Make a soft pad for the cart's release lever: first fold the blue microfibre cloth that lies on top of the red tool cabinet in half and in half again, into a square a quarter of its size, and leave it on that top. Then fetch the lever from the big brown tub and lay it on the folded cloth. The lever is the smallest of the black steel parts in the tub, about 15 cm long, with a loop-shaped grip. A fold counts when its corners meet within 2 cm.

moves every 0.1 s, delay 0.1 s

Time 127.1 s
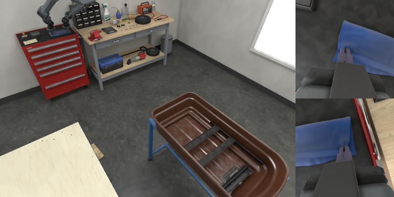C542 R229765880474584548587498550004e310676893 L183765857468585541578500562003e228668766

R500500500
hold
L500500499
R500499499 L500499497
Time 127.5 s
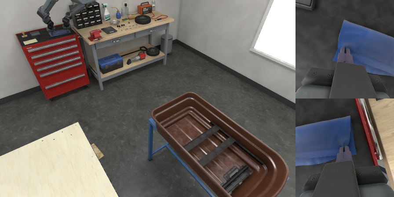C542 R229765880472584547586500550004e311676894 L183765857468585541578500562003e229668766

R500497499 L501498495
R500498498 L501498494e496496494
R500500497 L501499494
R500502497 L500501496
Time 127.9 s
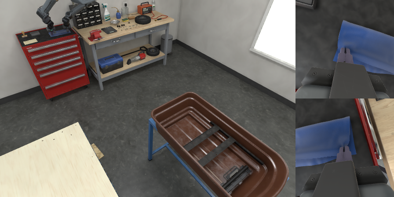C542 R229765879472584547586500550004e311676894 L184765855468585541578500562003e228667763

R501503498 L501504497
R501502499
hold
hold
